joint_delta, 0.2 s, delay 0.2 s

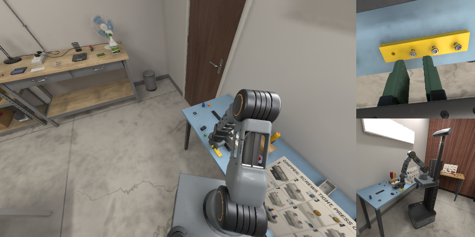R joints 1 42 122 -1 16 56, 425 -4 866, 1 0 -100, -83 -56 0, 23. Torso joints 594. Base. Camera 15 179 1617, 63 10 -77, 16 -99 0

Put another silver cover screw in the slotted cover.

R531541460501499468500 B500500500
